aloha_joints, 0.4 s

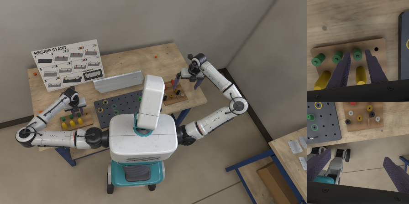R joints -16 132 40 105 -47 94 -143, 372 -292 294, 0 0 -100, 0 -100 0, 128. L joints 91 91 -95 128 87 -87 54, 316 385 33, 0 0 -100, 28 -96 0, 36. Torso joints 355. Base. Camera -295 123 1328, 47 -17 -87, -8 -99 15
[1.593, 1.580, -1.664, 2.234, 1.525, -1.517, 0.944, 0.28, -0.285, 2.308, 0.704, 1.824, -0.813, 1.647, -2.487, 1.00, 0.355, 0.000, 0.000, 0.000]

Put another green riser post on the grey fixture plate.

[1.573, 1.576, -1.678, 2.234, 1.503, -1.490, 0.948, 0.28, -0.285, 2.308, 0.704, 1.824, -0.813, 1.647, -2.487, 1.00, 0.355, 0.000, 0.000, 0.000]
